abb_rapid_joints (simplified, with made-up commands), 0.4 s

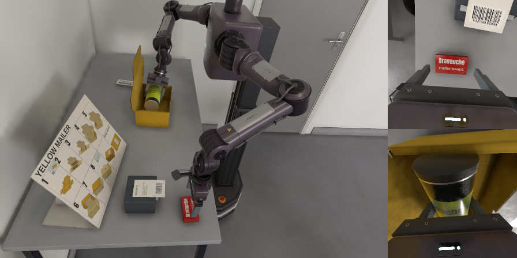R joints 79 47 -108 124 -43 -26 64, 381 -42 91, 24 39 -89, -97 6 -24, 71. L joints 90 120 -114 102 -60 -3 -106, 219 590 71, 12 1 -99, 6 -100 0, 110. Torso joints 775. Base. Camera 341 1112 855, -13 -75 -64, -99 8 11
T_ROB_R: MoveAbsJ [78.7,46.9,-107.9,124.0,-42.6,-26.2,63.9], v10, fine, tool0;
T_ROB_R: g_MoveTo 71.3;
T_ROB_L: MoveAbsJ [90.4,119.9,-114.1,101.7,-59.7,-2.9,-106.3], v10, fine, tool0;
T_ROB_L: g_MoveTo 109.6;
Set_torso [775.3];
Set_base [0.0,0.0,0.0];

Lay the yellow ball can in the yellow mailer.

T_ROB_R: MoveAbsJ [71.5,46.3,-112.2,118.8,-27.6,-33.6,49.2], v150, fine, tool0;
T_ROB_R: g_MoveTo 60.8;
T_ROB_L: g_MoveTo 110.0;
Set_base [-0.1,0.0,0.0];
